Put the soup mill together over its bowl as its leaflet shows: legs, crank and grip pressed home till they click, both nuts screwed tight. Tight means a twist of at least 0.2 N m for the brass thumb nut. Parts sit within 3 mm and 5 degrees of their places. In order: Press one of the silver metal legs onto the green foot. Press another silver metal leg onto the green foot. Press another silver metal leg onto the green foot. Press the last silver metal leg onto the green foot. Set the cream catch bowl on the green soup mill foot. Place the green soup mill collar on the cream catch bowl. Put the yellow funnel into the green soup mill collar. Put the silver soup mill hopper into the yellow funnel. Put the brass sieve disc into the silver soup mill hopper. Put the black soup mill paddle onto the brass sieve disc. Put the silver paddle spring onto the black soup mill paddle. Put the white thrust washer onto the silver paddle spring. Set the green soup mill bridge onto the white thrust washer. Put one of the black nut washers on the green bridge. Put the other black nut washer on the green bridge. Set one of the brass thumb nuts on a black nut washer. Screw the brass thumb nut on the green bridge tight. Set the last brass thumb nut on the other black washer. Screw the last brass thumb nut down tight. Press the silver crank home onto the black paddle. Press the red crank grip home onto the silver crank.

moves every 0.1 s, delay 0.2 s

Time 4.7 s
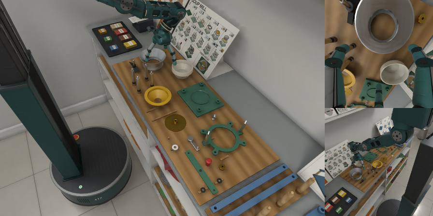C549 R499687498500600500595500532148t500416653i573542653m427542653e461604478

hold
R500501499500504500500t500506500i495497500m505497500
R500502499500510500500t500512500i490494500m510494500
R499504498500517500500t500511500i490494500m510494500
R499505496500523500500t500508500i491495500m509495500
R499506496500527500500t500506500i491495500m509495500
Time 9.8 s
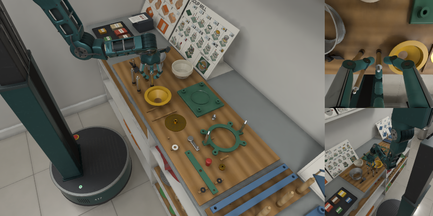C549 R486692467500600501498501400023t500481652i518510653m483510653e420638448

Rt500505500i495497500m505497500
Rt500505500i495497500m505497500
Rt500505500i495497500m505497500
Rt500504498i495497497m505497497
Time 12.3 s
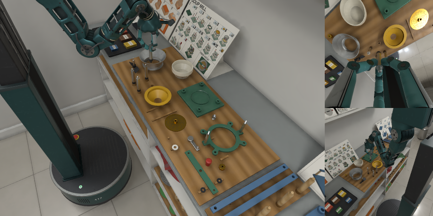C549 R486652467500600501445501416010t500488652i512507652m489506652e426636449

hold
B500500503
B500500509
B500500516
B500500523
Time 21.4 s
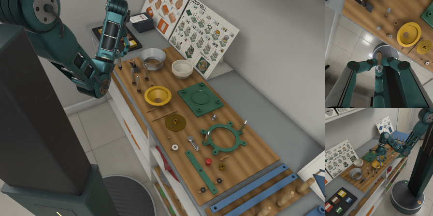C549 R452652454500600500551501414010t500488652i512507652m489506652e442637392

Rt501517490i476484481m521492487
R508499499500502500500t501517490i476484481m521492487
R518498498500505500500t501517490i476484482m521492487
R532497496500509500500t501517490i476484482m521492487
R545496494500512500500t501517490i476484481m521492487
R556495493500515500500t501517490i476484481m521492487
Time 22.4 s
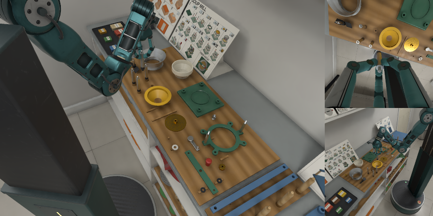C549 R485649450499600500523500403010t500488652i512507652m489506652e456633394

R567494492500518499500t501517490i476484482m521492487
R567494492500518499500t501517490i476484482m521492487
R567494492500518499500t501517490i476484482m521492488
R567494492500518499500t501517490i476484482m521492488
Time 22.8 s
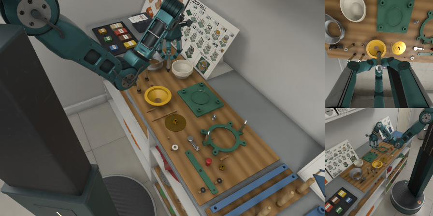C549 R517647445499600500493500400010t500488652i512507652m489506652e470626395

R567494492499518499500t501517490i476484482m521492488
R566494492499518499500t501517490i476484482m521492488
R566494492500518499500t501517490i476484482m521493488
R561494493500516498500t501517490i476484482m521493488
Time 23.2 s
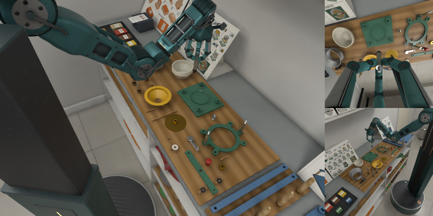C549 R542645441499600499471498404010t500487652i512507652m489506652e485614396

R554495494500514498500t501517490i476484482m521493488
R541496496500511498500t501517490i476484482m521493488
R528497497501508499500t501517490i476484482m521493488
R515498500500505499500t501517490i476484482m521493488
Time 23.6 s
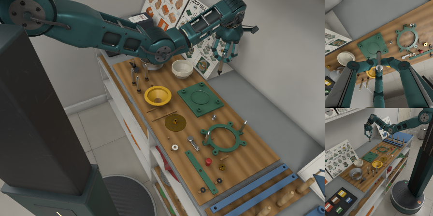C549 R565643438499600498451498413010t500487652i512507652m489506652e498598396

Rt501517490i476484482m520493488
Rt501517490i476484482m520493488
Rt501517490i476484482m520493488
Rt501517490i476483482m520493488
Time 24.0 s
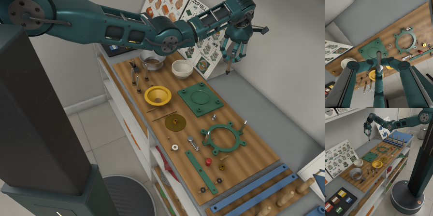C549 R569642438499600498448498415010t500487652i512507652m489506652e500594397

Rt501517490i476483482m520493488
R500500500t501517490i476483482m520493488
R500504500t501517490i476483482m520493488e500505499
R500510500t501518490i476483482m520493488e500511499
R500516500t501518490i476483481m520493488e500518499
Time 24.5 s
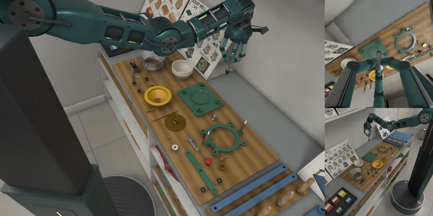C549 R569643438500600499448499415010t500487652i512507652m489506652e500595397

R500521500t502517490i476483481m520493488e500522499
R500527500t502517490i476483481m520493488e499525499
R500529500t502518491i476483482m520493489e499525499
R499527500t502518491i476483482m520493489e499524499
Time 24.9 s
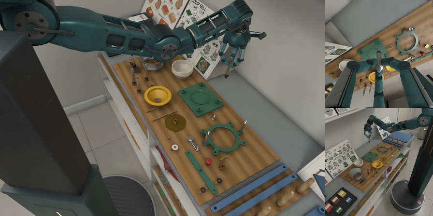C549 R569652438500600499448499415010t500487652i512507652m489506652e500604397

R500521500t502518490i476483482m520493489e500522499
R500521500t502518490i476483482m520493489e500522500
R500521500t502518490i476483482m520493489e500523500
R500523500t502518490i476483482m520493489e500523499
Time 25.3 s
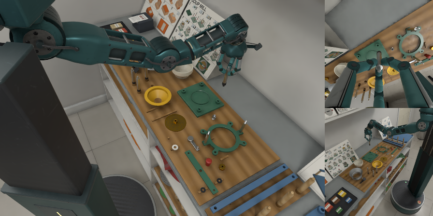C549 R569663438500600499448498415010t500487652i512507652m489506652e500614397

R500522500t502518490i476483482m520493489e500523499
R500523500t502518490i476483482m520493489e500523499
R500522500t502518490i477483482m520493489e500523499
R500522500t502518490i477483482m520493489e500523500
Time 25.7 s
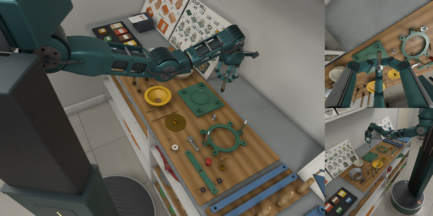C549 R569671438500600499448498415010t500487652i512507652m489506652e500624397

R500519500t502518490i477483482m520493489e500523500
R499514500t502518490i477483482m520493489e500519500
R499506500t502518490i477483482m520493489e500511500
Rt502518490i477483482m520493489
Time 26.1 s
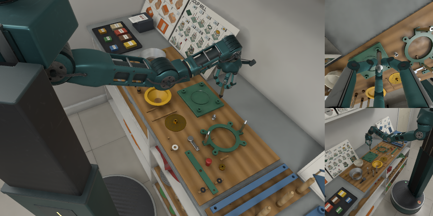C549 R569680438500600499448498415010t500487652i512507652m489506652e500633397

R500500500t502518490i477483482m520493489
Rt502518490i477483482m519493489
Rt502518490i477483482m519493489
Rt502518490i477483482m519493489
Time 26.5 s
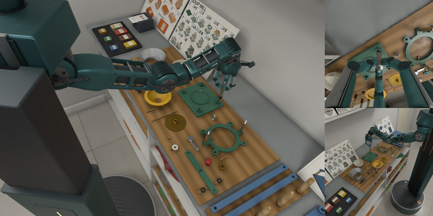C549 R569681438499600498448498415010t500487652i512507652m489506652e500633397

R499503501501500500500t502518490i477483482m519493489
R497506501t502518490i477483482m519493489
R496510501501500499500t502518490i477483482m519493489
R497511502501500499500t502518489i477483482m519493489
R498512501t502518489i477483482m519493489
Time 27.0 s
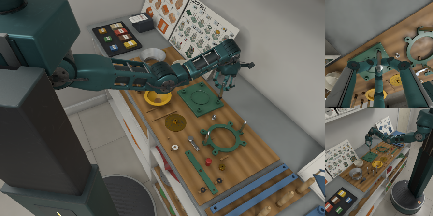C549 R568684438500600500448500415010t500487652i512507652m489506652e499636396

R499511501t502518490i477483482m519493489
R499511500t502518490i477483482m519493489
R500510500t502518490i477483482m519493489
R500508500t502518490i477483482m519493489
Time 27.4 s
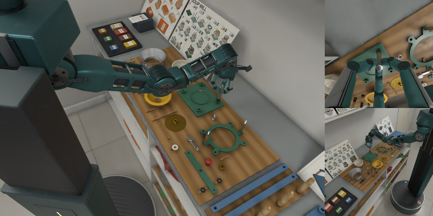C549 R567688439500600500448500415010t500487652i512507652m489506652e498637396

Rt502518490i477483482m519494489
R499504499t502518489i477483482m519494489
R499501499t502518489i477482482m519494489
R499500499t502518490i477482483m519494490
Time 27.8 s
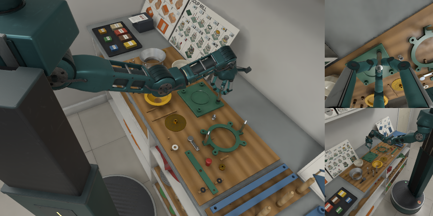C549 R568689439501600501448501415010t500487652i512507652m489506652e498637396

R499499499t502518490i477482482m519494490
Rt502518490i477482482m519494490
Rt502518489i477482482m519494489
Rt502517490i478484483m517494490
Rt501509496i489491493m509497496
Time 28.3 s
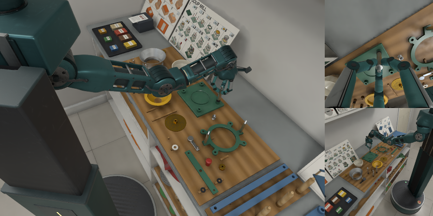C549 R568689439500600500448500415010t500487652i513507652m489506652e498638396

Rt500500501i500500501m500500501
Rt500499500i501500500m499500500
Rt500499499i501501499m499501499
R500501500t500499499i501501499m498501499
Rt500498499i502501499m497502499
Rt500491500i507504500m492505500
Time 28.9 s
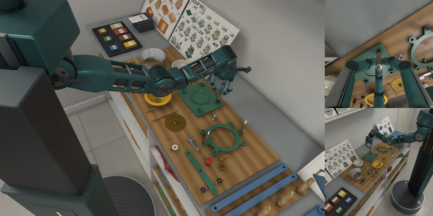C549 R567689439500600500448500415016t500484652i515509652m487507652e498638396

hold
Rm494503501
hold
hold
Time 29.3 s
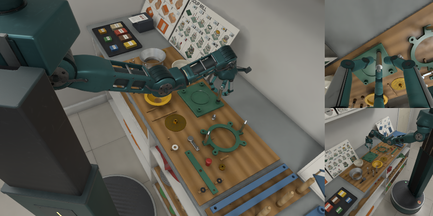C549 R567689439500600500448500415031t500475652i521512652m480511652e498637396

R500498500
R500490500
R499482500
R496478502500499500500
R490479504500498500500
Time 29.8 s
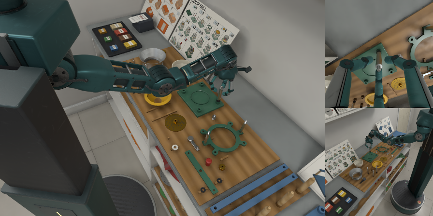C549 R567686439500600500448500415033t500475652i521512652m479512652e498637396

R478485510500495500500
R465492517500492500500
R452497523500490501500
R444499527500488501500
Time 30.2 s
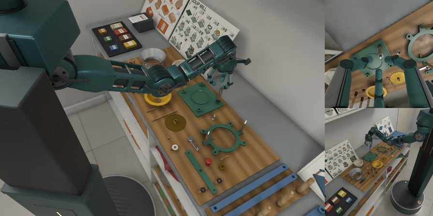C549 R559678443501600501454501411033t500475652i521512652m479512652e494642398

R439501529500487501500
R438502529500487500500
R438503529500487501500
R438503530499487501500
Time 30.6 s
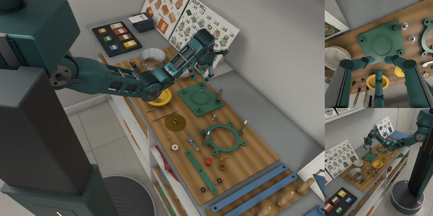C549 R534678455501600501470501404033t500475652i521512652m479512652e482652403

R438502530499487501500
R437502529500487501500
R438502529500487501500
R440502528500487501500
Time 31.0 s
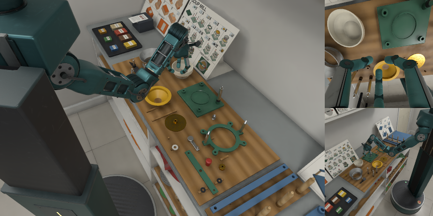C549 R508679468501600501489501401033t500475652i521512652m479512652e469658408

R446502526500488501500
R454502522500490500500
R466501516500493500500
R477500511500495501500
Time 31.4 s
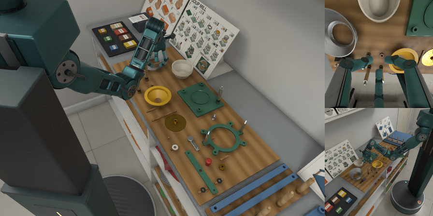C549 R485680479501600500506500400033t500475652i521512652m479512652e459660414

R488500505
hold
R500500500501500500500
hold
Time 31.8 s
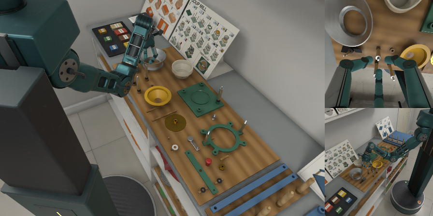C549 R479680482500600500511500401033t500475652i521512652m479512652e456660415

R500501500
R500508500
R500517500
R500522500
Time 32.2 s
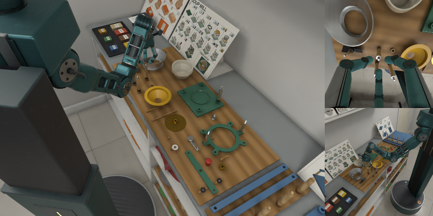C549 R479681482500600501511501401033t500475652i521512652m479512652e456660415

R499523500500499500500
R499518500
R500514499
R500507500
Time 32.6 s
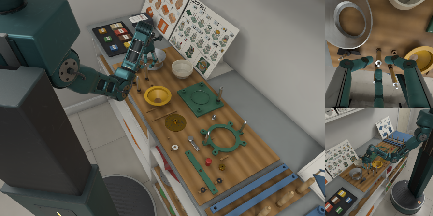C549 R479690482500600501512501401033t500475652i521512652m479512652e454663412

hold
hold
hold
Rt500504500i497498500m504498500
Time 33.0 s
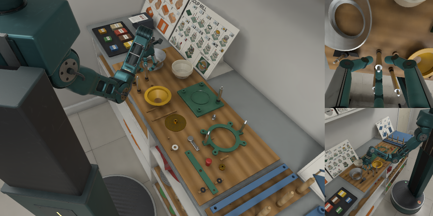C549 R479692482500600501512501401033t500475652i521512652m479512652e454664411

hold
Rt500504500i497498500m504498500
Rt500504500i497498500m504498500
Rt500504500i497498500m504498500
Rt500504500i497498500m504498500
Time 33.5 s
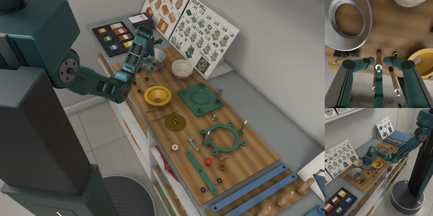C549 R479692482500600501512501401023t500480652i518510652m483510652e454664411

Rt500504500i496498500m504498500
Rt500504500i496498500m504498500
Rt500504500i496498500m504497500
Rt500499500i499499500m500500499
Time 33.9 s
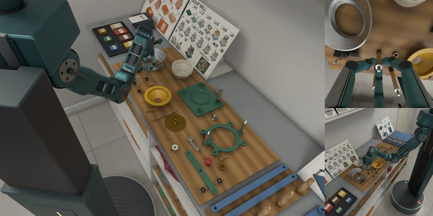C549 R479692482500600501512501401013t500485653i514508653m488507653e454664411

Rt500506496i492495495m509495494
Rt500514492i483490489m518490488
Rt500517491i481489487m520488487
Rt500512494i485491491m516491490
hold
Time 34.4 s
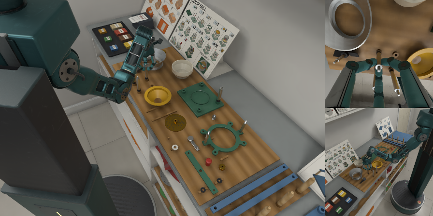C549 R479692482500600501512501401010t500487651i512507651m489506651e454664411

R500496500m516491491
R500489500t500512494
R501482500
R502479500500501500500
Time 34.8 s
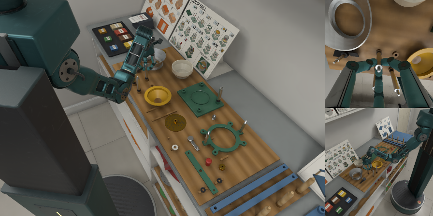C549 R479691482500600501512501401010t500487651i512507651m489506652e454663411

R509482499500503500500
R519487497499505500500
R532491494499508500500t500513493i484491490m517490489
R544493493500511500500t500515492i482489488m519489487
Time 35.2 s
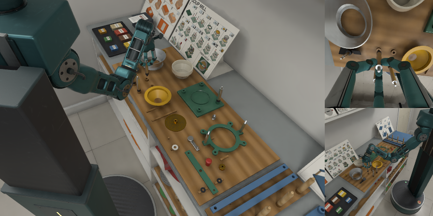C549 R481684481500600501509501400010t500487651i512507651m489506652e457660414

R553494492500514500500t500517491i480488486m521487485
R558494490500515500500t500512494i485491491m515491490
R561494490500516499500t500513494i484491491m516490490
R561495490500516499500t500515493i482489489m519489488
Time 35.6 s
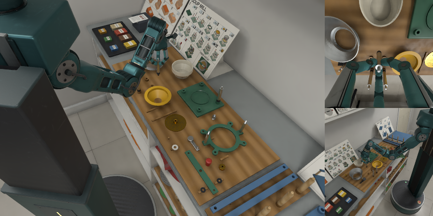C549 R500681478500600500492500400010t500487651i512507651m489506652e467655414

R561495491500516499500t500517491i480488487m521487486
R561495491501516499500t500518490i479487485m522487485
R558495491501515499500m522487485
R553496491500514499500m522487485
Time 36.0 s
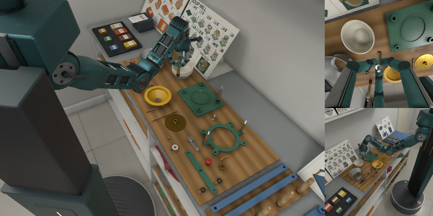C549 R526679474500600500469500405010t500487652i512507651m489506652e480645414

R544497493500512499500
R533500495500509499500
R520504497501506499500
R509510499
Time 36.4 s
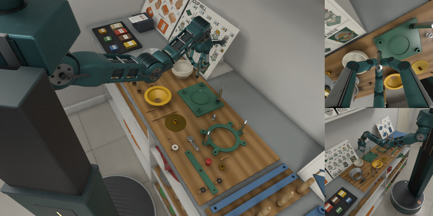C549 R549678469500600500450500413010t500487652i512507651m489506652e490634413

R503510500t500515491i482489488m519488487
R500506501t500512494i486491492m515490491
Rm515490491
R499500500i486491491
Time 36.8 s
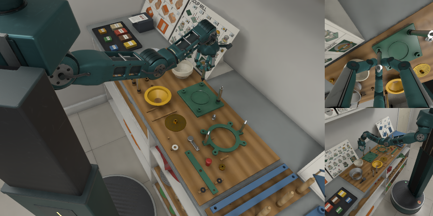C549 R551681469500600501448501415010t500487652i512507651m489506652e491633413

Ri485491491m515490490
R499503499
R498510499
R498515499501500501500
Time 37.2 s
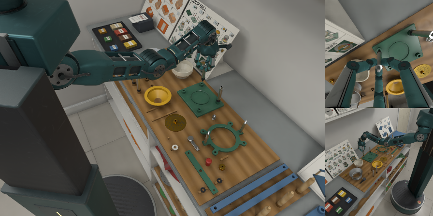C549 R551681469501600501448501415010t500487652i512507651m489506652e490633413

R499515500
R500512500
R500511500t500513493i486491491m515490490
R500509499i486491491m515490491
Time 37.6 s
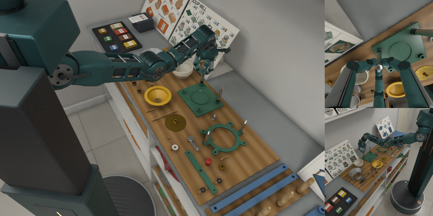C549 R551687469500600502448501415010t500487652i512507651m489506652e490635412

Ri484490490m516489490
R500503499t500515492i482489489m518488488
R500499499t500517490i480487487m520487486
R500497499t500518490i479487486m521486485
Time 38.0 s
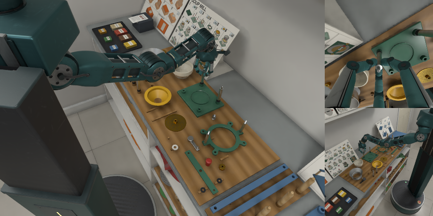C549 R551689469500600502448502415010t500487652i512507651m489506652e490635412

Rt500516491i482489488m518488487
Rt500514493i485490490m516489490
Rt500515492i483489489m518488488
Rt500517490i481487487m520487486
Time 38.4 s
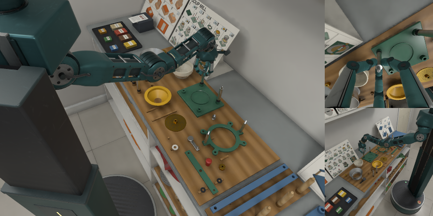C549 R551688469500600501448501415010t500487652i512507651m489506652e490635412

R500499499t500518490i480487486m521486485
Ri480487486m521486485
Ri480487486m521486485
Ri480487486m521486485
Rt500511494i487492492m513491492
Rt500502499i498498499m502498499
Rt500499500i501500500m499500500
Rt500499500i501501500m499501500
Rt500499500i501501500m499501500
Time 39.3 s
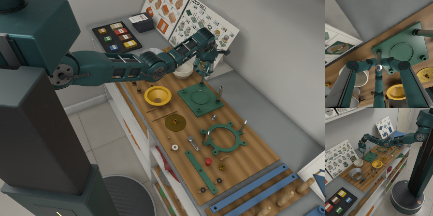C549 R551688469500600502448501415014t500484652i513508652m487507652e490635412

Rt500498499i502501499m498501499
R499500500t500493499i506504500m492504499
Rt500491500i507504501m492505500
Rt500494501
hold
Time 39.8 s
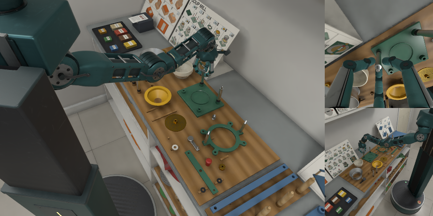C549 R551688469500600502448501415029t500476652i519511652m481511652e490635412

hold
Ri501501500
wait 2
R500490500
R500480500
R497476500
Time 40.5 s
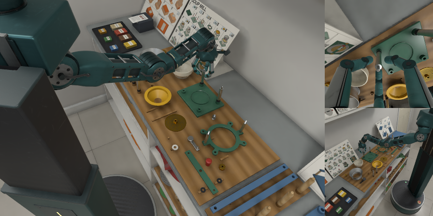C549 R550688469500600502448501415033t500475653i521512652m479512652e490635412

R492479499500498500500
R479486497500496500500
R466494495499494500500
R450499493499491500500
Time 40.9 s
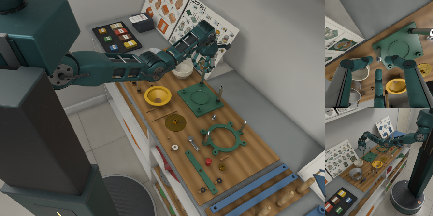C549 R548679469500600502449502414033t500475653i521512652m479512652e488638412

R440500492499489500500
R434502491499488501500
R433502490499487501500
R432503490499487501500
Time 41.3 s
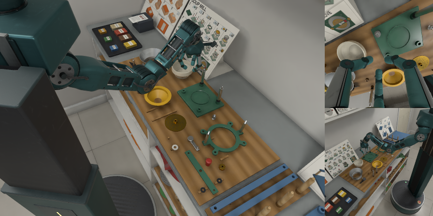C549 R527678466501600502461502408033t500475653i521512652m479512652e475654408

R432503490499487501500
R432503491498487501500
R433503491498487501500
R439502491499489501500
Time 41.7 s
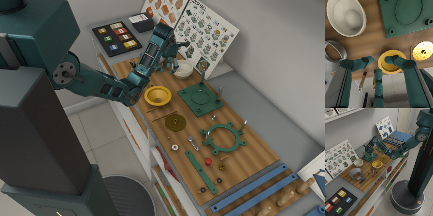C549 R499679462501600501479502402033t500475653i521512652m479512652e461665404

R449502492499490501500
R462502495499493501500
R474502497499495501500
R487501499
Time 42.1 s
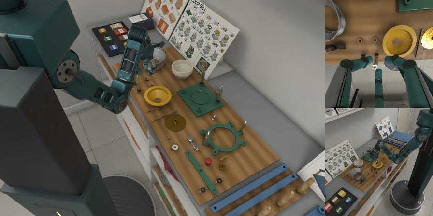C549 R475679459501600500495500400033t500475653i521512652m479512652e450670401

hold
hold
hold
R500508500
